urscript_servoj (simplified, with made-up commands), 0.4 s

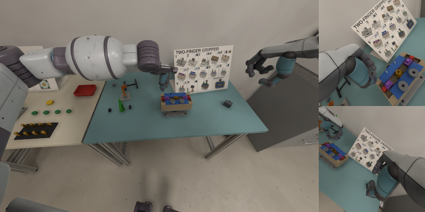R joints 124 77 -84 125 84 -67 25, 614 -298 300, 0 -1 -100, 90 43 0, 13, tips 24 34 133, 26 82 135, 9 54 93. L joints 109 47 -87 123 50 -76 74, 677 77 159, 1 -4 -100, -99 12 -2, 17, tips 21 -37 153, 34 -74 155, 9 -75 154. Torso joints 458. Base. Head 11 51. Camera 202 14 561, 62 12 -77, 18 -98 0
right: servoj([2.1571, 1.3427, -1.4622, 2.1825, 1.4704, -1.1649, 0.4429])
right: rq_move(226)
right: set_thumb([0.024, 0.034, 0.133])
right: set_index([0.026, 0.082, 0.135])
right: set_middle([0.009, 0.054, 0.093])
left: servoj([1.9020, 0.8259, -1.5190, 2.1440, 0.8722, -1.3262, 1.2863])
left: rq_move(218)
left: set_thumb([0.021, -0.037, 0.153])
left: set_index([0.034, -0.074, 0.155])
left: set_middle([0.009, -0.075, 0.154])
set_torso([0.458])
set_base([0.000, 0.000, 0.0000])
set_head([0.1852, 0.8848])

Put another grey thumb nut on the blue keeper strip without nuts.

right: rq_move(225)
right: set_index([0.025, 0.082, 0.135])
left: servoj([1.8823, 0.6999, -1.5383, 2.1251, 0.7967, -1.4704, 1.4968])
left: rq_move(250)
left: set_thumb([0.023, -0.050, 0.149])
left: set_index([0.032, -0.065, 0.152])
left: set_middle([0.009, -0.070, 0.152])
